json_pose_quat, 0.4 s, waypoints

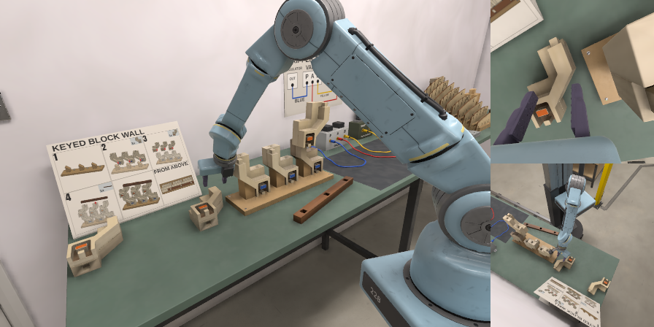R 446 -458 113, 13 -42 -90, -98 -18 -6, 50. Camera 479 292 455, -13 -92 -37, -98 17 -8
{"arm": {"position": [0.446, -0.458, 0.113], "rotation": [0.121, 0.743, -0.629, 0.192], "gripper": 0.050}}

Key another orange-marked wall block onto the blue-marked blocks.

{"arm": {"position": [0.449, -0.486, 0.083], "rotation": [0.137, 0.728, -0.654, 0.153]}}
